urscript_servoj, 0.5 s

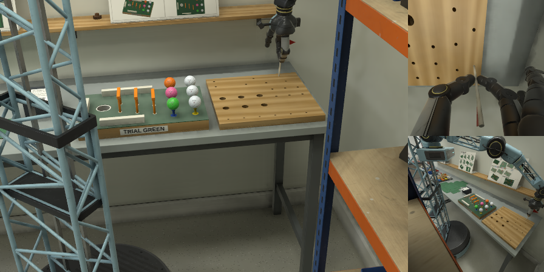R joints 20 95 8 34 -5 48 -57, 917 -245 87, 7 6 -100, 77 63 9, 1, tips 0 -14 175, 30 108 169, 0 11 177, -30 109 169. Torso joints 893. Base. Camera -860 -1033 832, 73 48 -50, 53 -85 -3
servoj([0.3446, 1.6649, 0.1429, 0.5940, -0.0885, 0.8411, -0.9885])
rq_move(253)
set_thumb([0.000, -0.014, 0.175])
set_index([0.030, 0.108, 0.169])
set_middle([0.000, 0.011, 0.177])
set_ring([-0.030, 0.109, 0.169])
set_torso([0.893])
set_base([0.000, 0.000, 0.0000])

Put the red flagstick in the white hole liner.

servoj([0.3447, 1.4321, 0.1296, 1.0508, -0.0928, 0.6151, -0.9400])
rq_move(255)
set_thumb([0.000, -0.006, 0.172])
set_index([0.030, 0.097, 0.175])
set_middle([0.000, -0.001, 0.172])
set_ring([-0.030, 0.096, 0.175])
set_base([0.000, 0.000, -0.0002])
